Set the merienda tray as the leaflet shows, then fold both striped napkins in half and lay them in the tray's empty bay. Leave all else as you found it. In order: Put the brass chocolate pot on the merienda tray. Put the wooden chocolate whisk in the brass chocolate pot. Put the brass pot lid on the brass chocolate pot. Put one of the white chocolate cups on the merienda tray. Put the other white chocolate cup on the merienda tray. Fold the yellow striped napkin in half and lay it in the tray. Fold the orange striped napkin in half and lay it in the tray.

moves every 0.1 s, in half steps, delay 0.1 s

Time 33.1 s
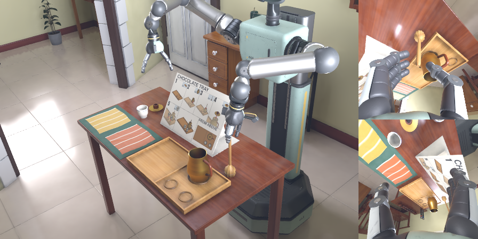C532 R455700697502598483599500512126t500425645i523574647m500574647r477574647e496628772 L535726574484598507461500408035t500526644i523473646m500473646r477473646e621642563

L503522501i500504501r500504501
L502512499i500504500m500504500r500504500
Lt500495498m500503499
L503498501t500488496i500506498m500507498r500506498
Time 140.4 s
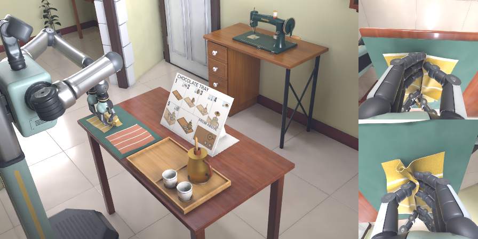C532 R375775693494600504418497443000t500487645i523500644m500504647r477496645e411661635 L361773715501600500584499555000t500520643i523506644m500503645r477506644e305663747

hold
R501502497 L499502496
R501500497 L499500496
hold
R499496498 L499496498
R499484498 L499486496
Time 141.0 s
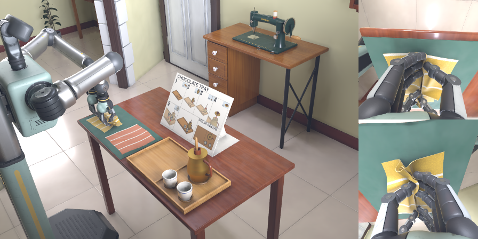C532 R375775693494600504418497443000t500487645i523499644m500505648r477496645e411661635 L361773715501600500584500555000t500520643i523506644m500503645r477506644e305663747

R499470496 L499474496t500495498
R499456496 L501462497
R499450496 L501454497
R499456496 L499454496
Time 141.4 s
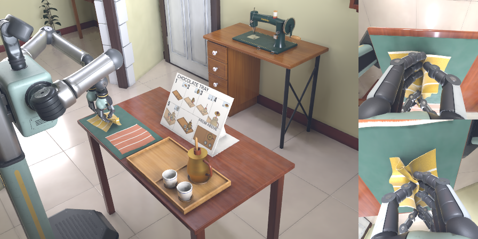C532 R375767693494600504418497443000t500488645i523499644m500505648r477495644e412657634 L361767715500600500584500555000t500520643i523506644m500503645r477506644e304660747

R500466496 L501454497
R501482497 L501462497
R499494498 L501472497
L499484498
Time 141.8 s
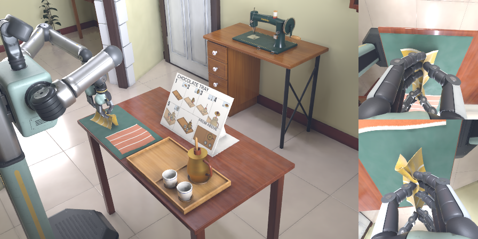C532 R375762692494600504418497443000t500488645i523499644m500505648r477495644e412652632 L361759715500600500584500555000t500519643i523506644m500503645r477506644e301656746

hold
hold
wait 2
R499486498 L501486497
R499470498 L501470497e495480498
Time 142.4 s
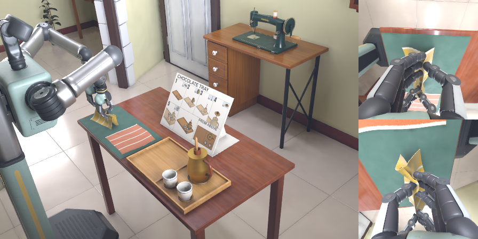C532 R375762693494600504418497443000t500488645i523499644m500505648r477495644e412652632 L360757715500600500584500555000t500519643i523506644m500503645r477506644e301655746

R500454496 L499452496e492470495
R499440496m500488495 L499440496500500500500
R499436496 L501436497
R499438496e496462489 L501438497
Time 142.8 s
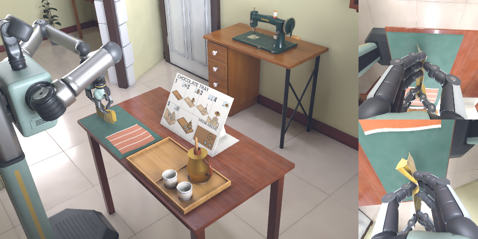C532 R375752693494600504418498443000t500488645i523499644m500505648r477494644e412647630 L360748715500600500584500555000t500519643i523506644m500503645r477506644e298649745

R499452498e493468492 L501450497
R499468498 L501466497e495476493
R499484498 L501484497e499484496
L500494496e502494499
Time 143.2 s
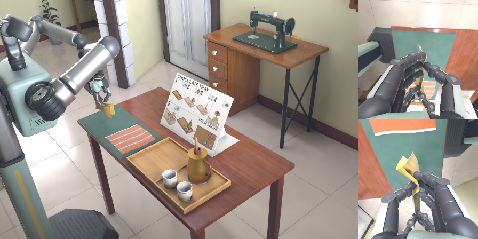C532 R375742693494600504418497443000t500488645i523499644m500505648r477494644e411640627 L360737715500600500583500555000t500519643i523506644m500503645r477506644e296643744

Le504496499
hold
L499498498
hold
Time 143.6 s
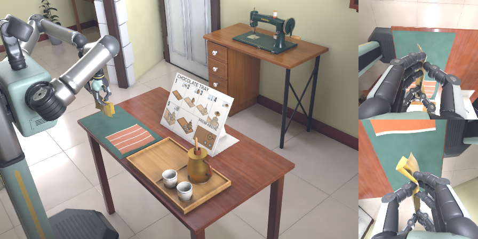C532 R375741693494600504418497443000t500489644i523499644m500505648r477494644e411639627 L360737715500600500583500555000t500519643i523506644m500503645r477506644e296642743

B499493500
B497482499
L502496493500500500500 B495469499
B493458499
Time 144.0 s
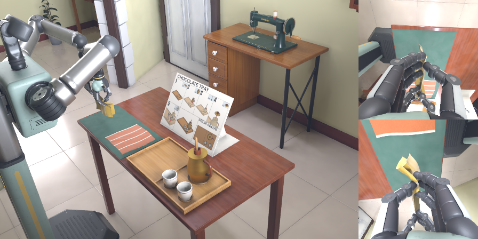C532 R376742691494600504418497443000t500489644i523499644m500505648r477494644e413639624 L362737713500600500583500555000t500519643i523506644m500503645r477506644e298642740

R503496490 L503496490 B492449499
B491443498
B490440498
B489438498
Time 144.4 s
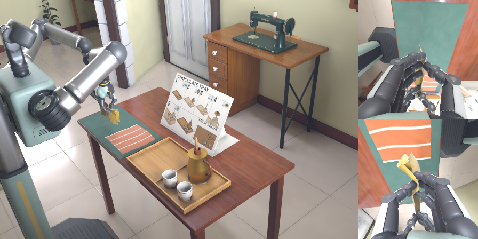C532 R387741670494600504418497443000t500489644i523499644m500505648r477494644e423639604 L373736692500600500584500554000t500519643i523506644m500503645r477506644e309642721

L499498498 B490441498
B491446498
B493453499
B494463499
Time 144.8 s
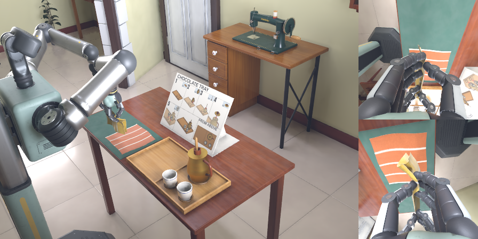C532 R400741645494600505418497444000t500489644i523499644m500505648r477494644e435639580 L386736668500600500584500554000t500519643i523506644m500503645r477506644e321642698

B496473499
B498486499
hold
hold
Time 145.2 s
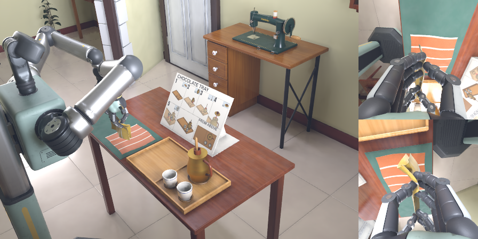C532 R406741634494600505417497444000t500489644i523499644m500505648r477494644e441639569 L392736657500600500584500554000t500519643i523506644m500503645r477506644e327642686

hold
hold
hold
hold
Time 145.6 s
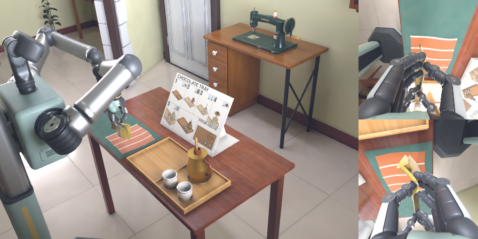C532 R405741635494600504417497444000t500489644i523499644m500505648r477494644e441639569 L391737658500600500584500554000t500519643i523506644m500503645r477506644e327642687

hold
hold
hold
hold
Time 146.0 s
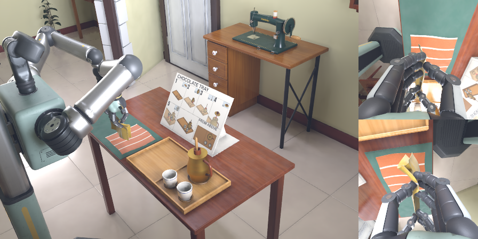C532 R405741635494600504417497444000t500489644i523499644m500505648r477494644e441639569 L391737657500600500584500554000t500519643i523506644m500503645r477506644e327642687

hold
hold
hold
hold
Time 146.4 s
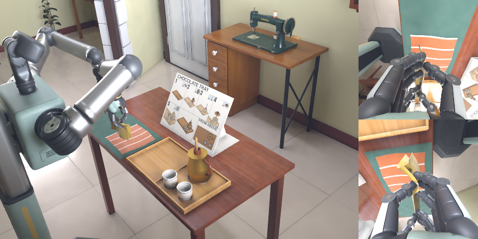C532 R405741635494600504417497444000t500489644i523499644m500505648r477494644e441639569 L391737657500600500584500554000t500519643i523506644m500503645r477506644e327642687

hold
R503498497 L502498495
R520498492 L518498491
R544500485 L539500485
R573502478500498500500 L566502476500498500500
R592502473 L585502471
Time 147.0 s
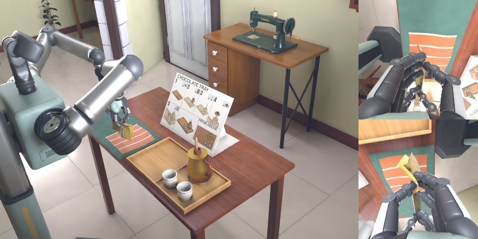C532 R410741633494600504417497444000t500489644i523499644m500506648r477494644e443639566 L395737656500600500584500554000t500519643i523506644m500503645r477506644e332642686

R601502472500498500500 L595502467502498499500
R600502470 L595504467502498499500
R602502469500498500500 L595502469e592502455
R602502469 L595502469500498500500e589500448
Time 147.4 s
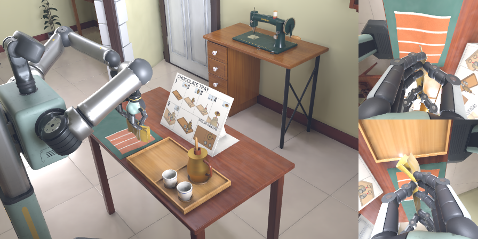C532 R432742628494600504418497442000t500489644i523499644m500506648r477494644e452639557 L416738649500600500583500555000t500519643i523506644m500503645r477506644e352642679

R602502469500498500500 L595502469502496499500
R602502469e517502472 L598502470
R597502469500498500500e513502478 L599502472501498497500
R598502470e511506483 L597504473
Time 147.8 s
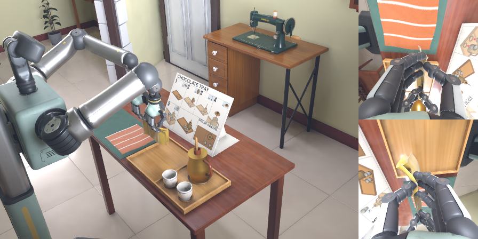C532 R452743623493600504419497441000t500489644i523499644m500506648r477494644e457640548 L435739643499600500582500557000t500519643i523506644m500502645r477506644e371643666

R600502470499498498500e515518483 L599502472499498498500
R595504469e517528489 L592504471
R569516469500498500500e517532489 L568518471501498497500
R538530470e518538486 L535534474
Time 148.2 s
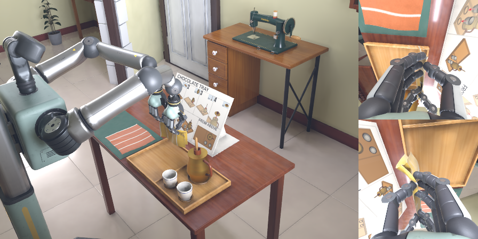C532 R477744615493600504420497440000t500489644i523499644m500506648r477495644e460643544 L459740635499600499582501558000t500519643i523506644m500502645r477506644e388647648

R506538476e518540486 L502542478
R485540482e513528489 L478546481502498499500
R474542482 L467546481
R471544481499500498500 L466548479
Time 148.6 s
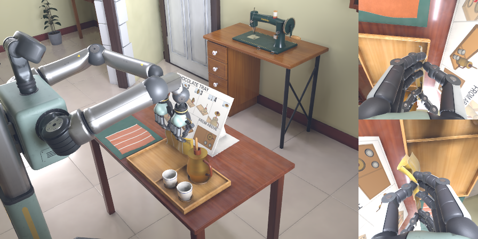C532 R481753610493600504421497439000t500489644i523499644m500506648r477495644e464649540 L463749629500600500581500559000t500519643i523506644m500502645r477506644e392654644

R470542479 L466546479
R470538479 L465542477
R470532477 L465536477
R470524479 L465530477
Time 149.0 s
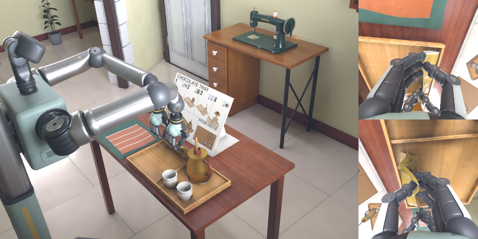C532 R475762605494600504421497439000t500489644i523499644m500506648r477495644e466654537 L456759624500600500581500559000t500519643i523506644m500502646r477506644e391659649

R470522479 L466526479
R470520477 L468524478
R472518479 L470520477
R476514483 L473516480
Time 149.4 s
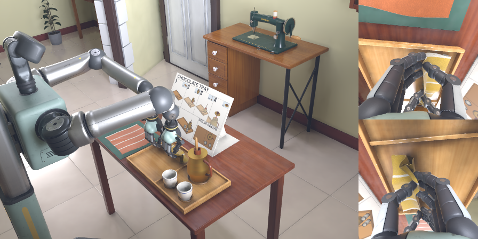C532 R469768601494600504421497439000t500489644i523499644m500506648r477495644e468656533 L449766619500600500581500559000t500519643i523506644m500502646r477506644e389662652

R486506491 L483508489
hold
R497498499
hold
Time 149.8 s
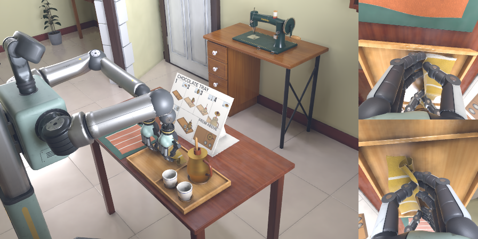C532 R466770599494600504421497439000t500489644i523499644m500506648r477495644e469657532 L446768617500600500581500559000t500519643i523506644m500502646r477506644e389663653

hold
R497498497 L495498498
R494498496t500510496i500501501m500491496r500501500 L492498497t500496500i500496501m500500499r500496501
R494498496t500503499i500508502m500499498r500510502 L492496497t500497501i500487502m500491500r500487502
R492496497t500502500i500508502m500502498r500512502 L493496498t500496502i500482503m500486501r500483502
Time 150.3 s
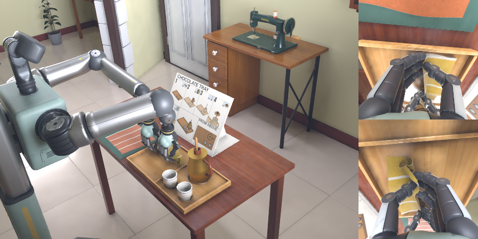C532 R465770598494600504421497439000t500489644i523499644m500506648r477496645e469657531 L445768616500600500581500559000t500519643i523506644m500502646r477506644e389663653

R490496495t500498500i500511501m500506498r500514501 L492496497t500500502i500482502m500483501r500482502
R489494494t500499501i500505501m500503499r500507501 L489494494t500499501i500490501m500490501r500490501
R486492491t500496501i500506501m500505500r500506501 L486492491t500503501i500492501m500492501r500491501
R482488492t500498500i500503500m500502500r500503500 L484490491t500501500i500497500m500497500r500496500
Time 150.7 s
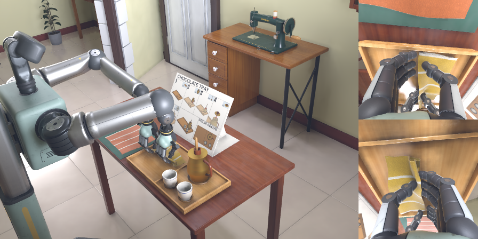C532 R464770597494600504421497439003t500489644i523508646m500509647r477508646e469657530 L444767616500600500581500559011t500517644i523488646m500488646r477489646e388663654

R479484502t500495500i500505500m500505500r500506500 L480486499t500505500i500494500m500495500r500494500
R477478511t500499500i500501500m500501500r500501500 L479480506t500501500i500498500m500499500r500498500
R475474518t500496500i500504500m500503500r500504500 L476476516t500504500i500496500m500496500r500496500e482478520
R473472525t500498500i500502500r500502500 L473474524t500502500i500498500m500498500r500498500
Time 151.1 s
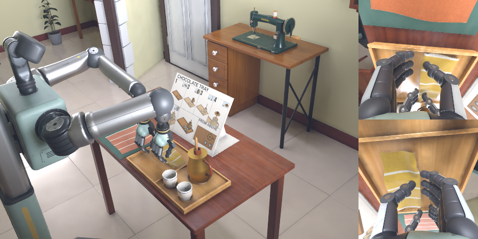C532 R460766597494600504421497439011t500485645i523513646m500514647r477514647e469655530 L440765615500600500581499559020t500520645i523482646m500482647r477482647e386661656

R470476529t500495500i500505500m500505500r500505500 L472474528t500505500i500495500m500495500r500495500
R468480534t500492500i500507500m500507500r500507500e488488535 L471478531t500502500i500498500m500499500r500499500
R462488541499500498500t500490500i500510500m500510500r500510500 L468486538t500504500i500496500m500496500r500496500
R451496551t500488500i500511500m500511500r500511500 L461492549498502501500t500507500i500494500m500493500r500494500
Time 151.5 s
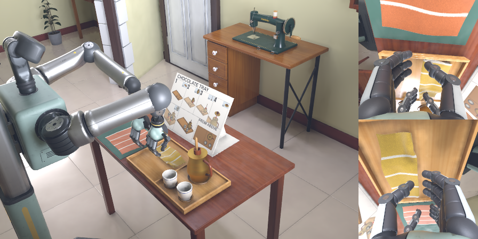C532 R454761603493600504421497439019t500481645i523518646m500518647r477518647e467652535 L435759621500600500581499559027t500523645i523478647m500479647r477478647e380656662

R439508564497502497500t500490500i500510500m500510500r500510500 L450500565t500509500i500491500m500491500r500491500
R432514574497504497500t500493500 L442510578
R427516578499504496500 L440514583501502502500
R427516578498502494500e442518593 L438514584e434500545
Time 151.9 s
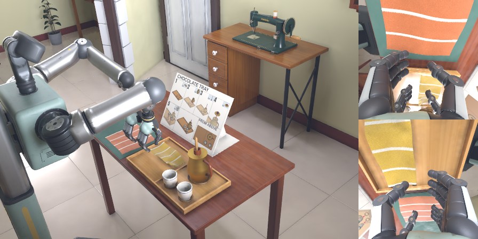C532 R442763617495600502420497440042t500469645i523530646m500529647r477529647e460655551 L425760635500600500582500558042t500530645i523471647m500471647r477471647e369655673

R430516573498502494500e434518590 L439512582500502500500e435498538
R433516569499502496500 L442512583500502500500
R446524555499502498500 L442512583501502502500
R465530537499502498500 L444514576
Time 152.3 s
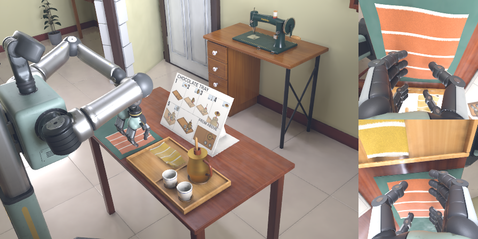C532 R426767634498600500419498442045t500468645i523531646m500531647r477531647e447659570 L412763655500600500582500557045t500532645i523469647m500469647r477469647e353655682

R481534518 L457522560500502500500
R493530505 L470528539500502500500
R499516498 L486530518
R501504497 L494530507
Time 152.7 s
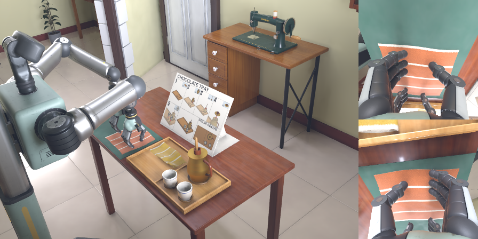C532 R420773639499600499418498443045t500468645i523531646m500531647r477531647e440665577 L404767668499600499583501555045t500532645i523469647m500469647r477469647e342658687

L498518501
hold
hold
L499496496
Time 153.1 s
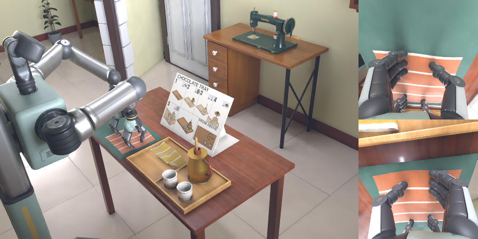C532 R421775640499600499418499443045t500468645i523531646m500531647r477531647e440666577 L403772670499600499583501555045t500532645i523469647m500469647r477469647e342661688

hold
R501500497 L502500493
R502502499 L502502489
R501504497 L501504491
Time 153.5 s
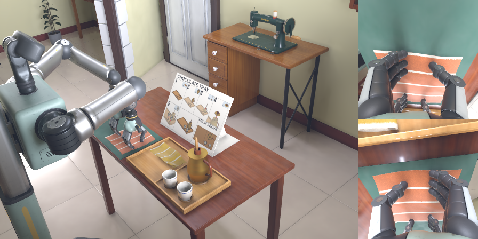C532 R421775640499600499418499443045t500468645i523531646m500531647r477531647e441666577 L403772669499600499583501555045t500532645i523469647m500469647r477469647e342661688

R499504496 L500504496
R499506496 L500506496
Lt500501500
L501504497
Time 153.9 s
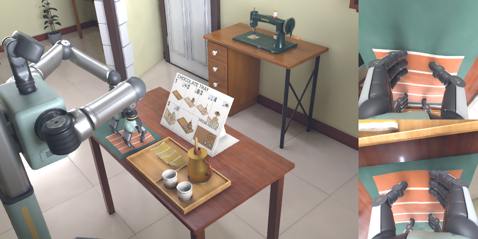C532 R421775640499600499418499443045t500467645i523531646m500530647r477531646e440666577 L403773669499600500583501555045t500532645i523469647m500469647r477469647e343661687

R499504498 Lt500501501
hold
Rm500501500
L499504496t500502501
Li500501500
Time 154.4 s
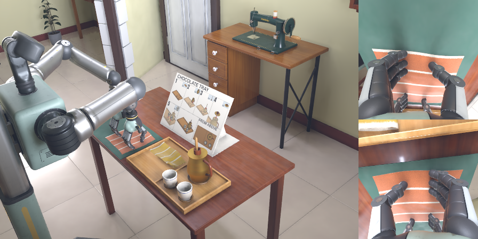C532 R421775640499600499418499443045t500467645i523531646m500531646r477531646e440666577 L403773669500600500583501555045t500532645i523469647m500469647r477469647e343661687

hold
R499504496498500501500
Rt500502499i500499500m500499500r500499500 Lt500499500i500502500m500502500r500502500
Rt500505500i500496500m500496500r500495500 L498504494t500495500i500505500m500505500r500505500
R495504493 L495502493
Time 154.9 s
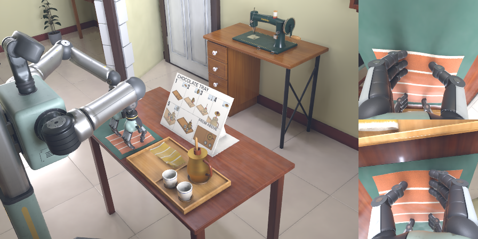C532 R421775640499600499418498443046t500468645i523531646m500531646r477531646e440666577 L403773669500600500583500555045t500532645i523469647m500469647r477469647e343661688

R493504492i500496500m500495500 L495504491i500505500m500505500r500505500
R493506492t500501500i500496500m500495500r500495500 L493504492t500501500i500505500m500505500r500505500
R493504492499500503500i500496500r500495500 L490504491499502503500i500505500m500505500r500505500
R492504490i500496500m500496500r500495500 L490504491i500505500m500505500r500505500
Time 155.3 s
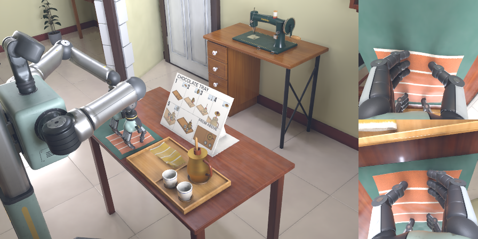C532 R420775639499600499418499443041t500468645i523527646m500526646r477529647e440666577 L403773668500600500583500556039t500531645i523473647m500474647r477475647e342661688

R490504491t500501499i500496500m500496500r500495500 L491504493i500505500m500505500r500505500
R490504491i500496500m500496500r500495500 L491504493t500499500i500505500m500505500r500505500
R490504491t500501499i500496500m500496500r500495500 L490504491t500499500i500505500m500505500r500505500
R493504492i500496500m500496500r500495500 L490504491t500499500i500505500m500505500r500505500
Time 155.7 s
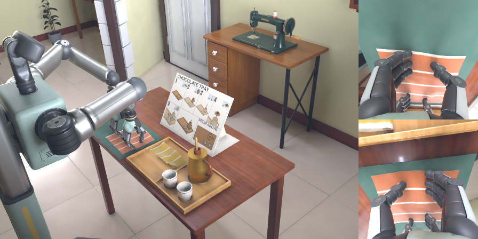C532 R419775639499600499418498443039t500465645i523522646m500522646r477523646e441666577 L401773667500600500583500555038t500536645i523479647m500480647r477481647e342661688

R493504492t500501500i500496500m500496500r500496500 L491504493t500499500i500505500m500505500r500505500
R493504492t500500501i500496500m500496500r500496500 L491504493t500499500i500505500m500505500r500505500
R493506492i500496500m500496500r500496500 L491504493t500499500i500505500m500505500r500505500
R493506492i500496500m500496500r500496500 L491504493t500499500i500505500m500505500r500505500
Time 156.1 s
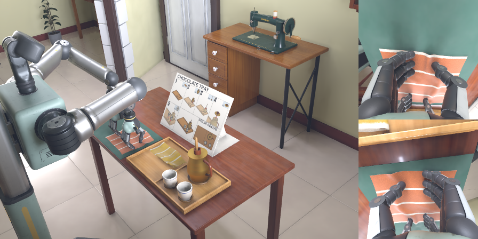C532 R418775638498600499418498443036t500463645i523517646m500517646r477518646e441666577 L400773667500600500584500555035t500539645i523484647m500486647r477486647e341661688

R490504491t500501499i500496500m500496500r500496500 L491506493t500499500i500505500m500505500r500505500
R490504491t500501499i500496500m500496500r500496500 L491504493t500500499i500505500m500505500r500505500
R493506492t500501499i500496500m500496500r500496500 L491504493i500505500m500505500r500505500
R493504492t500501500i500496501m500496501r500496501 L493504494t500499500i500505500m500505500r500505500
